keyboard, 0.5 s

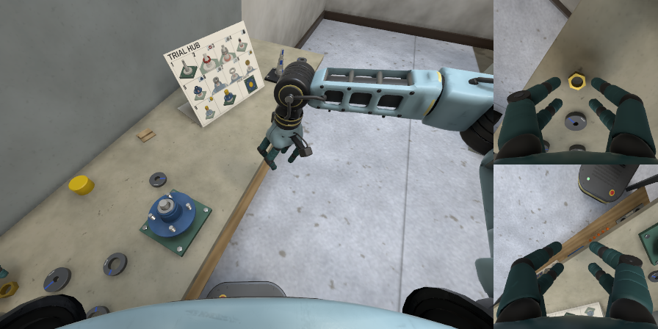R 91 440 331, 0 100 0, -90 0 -44, 38, tips 19 -27 131, 19 27 131, -19 28 131, -19 -27 132. L -624 561 25, 0 100 0, -21 0 98, 42, tips 19 29 131, 19 -29 131, -19 -29 131, -19 29 131. Base. Camera 621, 0 82 57, 100 0 0

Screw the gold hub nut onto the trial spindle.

L> a1 f19 w2 q5 x10 thumb 0 -5 0 index 0 5 0 middle 0 5 0 ring 0 -5 -1
